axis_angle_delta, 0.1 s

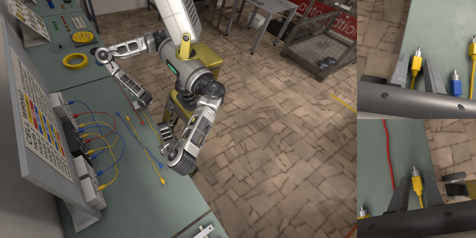R 230 -176 837, 0 -53 -85, -100 1 0, 25. L 231 270 837, 0 64 -77, 100 -1 0, 25. Base. Camera 486 563 1743, -37 -47 -80, -84 53 8

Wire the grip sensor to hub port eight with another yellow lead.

right position: -0.1 0.0 0.0; gripper: 0.0
left position: 0.0 0.0 0.0; rotation: -0.96 -0.27 0.02 0.1; gripper: 0.0
base: 0.0 0.0 0.0
